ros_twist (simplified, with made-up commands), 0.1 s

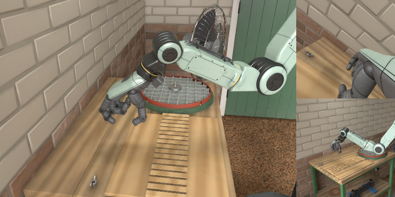R 736 35 89, -1 0 -100, 95 -32 -1, 32, tips 20 21 135, 20 92 137, 7 53 89, -13 48 79. Base. Camera 776 733 514, -14 -88 -44, -99 16 -1

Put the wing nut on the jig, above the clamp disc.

twist: {linear: {x: 0.119, y: 0.164, z: -0.024}, angular: {x: 0.00, y: 0.00, z: 0.00}}
gripper: {position: 0.029}
thumb: {thumb_x: 0.009, thumb_y: 0.037, thumb_z: -0.036}
index: {index_x: 0.008, index_y: -0.020, index_z: -0.024}
middle: {middle_x: 0.000, middle_y: 0.000, middle_z: 0.000}
ring: {ring_x: 0.000, ring_y: 0.000, ring_z: 0.000}
cmd_vel: {linear: {x: 0.000, y: 0.000}, angular: {z: 0.00}}
